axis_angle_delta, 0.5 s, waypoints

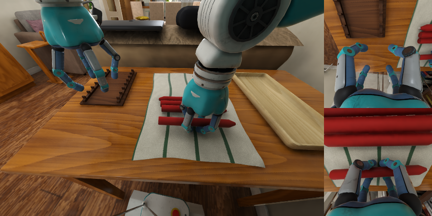R 334 -38 755, 0 0 -100, -63 -78 0, 14, tips 0 -14 123, 14 0 123, 0 13 123, -14 0 123. L 353 201 848, 0 0 -100, 78 -63 0, 63, tips 0 38 123, 38 0 123, 0 -38 123, -38 0 123. Base. Head 10 45. Camera 158 14 980, 70 12 -71, 17 -98 0

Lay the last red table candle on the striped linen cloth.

right position: 0.0 0.0 0.0; rotation: 0.01 0.30 -0.95 0.3; gripper: 2.4; thumb: 0.0 -0.5 0.0; index: 0.6 0.0 0.0; middle: 0.0 0.6 0.0; ring: -0.6 0.0 0.0
left position: 0.0 0.0 0.1; gripper: 6.4; thumb: 0.0 0.0 0.0; index: 0.0 0.0 0.0; middle: 0.0 0.0 0.0; ring: 0.0 0.0 0.0
base: 0.0 0.0 0.0
head: -0.4 -0.1
